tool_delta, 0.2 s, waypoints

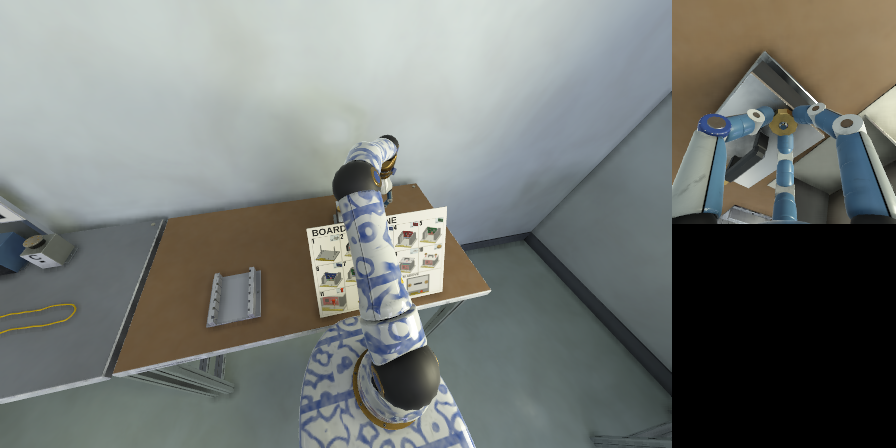R 154 630 651, -1 100 1, 34 1 -94, 23, tips 0 -20 146, 17 9 145, -15 11 146. Base. Camera 1595, 0 75 66, 100 0 0

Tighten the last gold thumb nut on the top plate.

R501500498500500506486t500529483i465484473m529472471 B500500500
